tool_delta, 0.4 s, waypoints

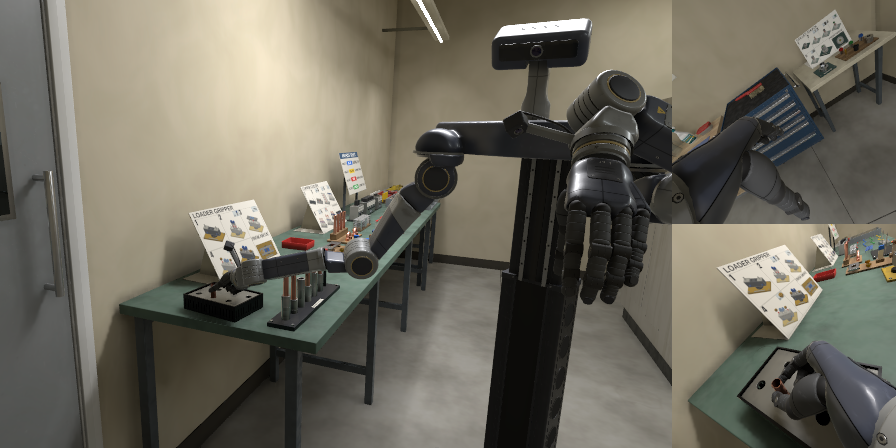R -370 484 1316, -81 56 18, 21 0 98, 4, tips 15 32 124, 17 58 125, 7 44 69, -10 40 61, -21 39 55. L 265 145 467, -12 99 -5, 35 9 93, 96, tips 15 12 123, 21 -106 124, 4 -106 125, -13 -107 122, -28 -104 102. Base. Camera 561, 1 20 98, 100 -3 0

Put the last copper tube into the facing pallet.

R511500493500500500496t501509498i501491497m500500496r500501496l500501497 L500500500500500500500 B500500500
